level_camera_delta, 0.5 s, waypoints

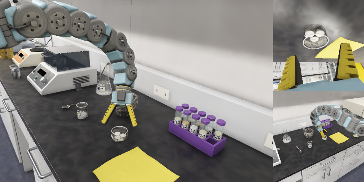R -47 428 672, -6 80 -60, 100 0 -9, 92. Base. Camera 1339, 2 38 93, 100 -5 0

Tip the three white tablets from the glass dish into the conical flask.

R502536506499500500500 B500500500
